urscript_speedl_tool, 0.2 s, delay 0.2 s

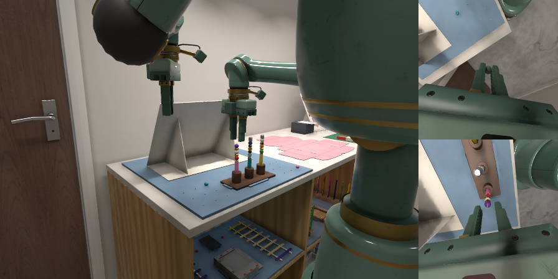R 91 169 766, 0 100 0, 61 0 -79, 26. L -105 68 619, 0 100 0, -10 0 -99, 12. Base. Camera 1142, 0 23 97, 100 0 0

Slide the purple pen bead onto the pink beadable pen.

speedl(in_tool([0.156, 0.061, -0.066, 0.00, 0.00, 0.00]), a=5) # right
rq_move(195) # right
speedl(in_tool([0.000, 0.000, 0.000, 0.00, 0.00, 0.00]), a=5) # left
rq_move(233) # left
set_base([0.000, 0.000, 0.00])
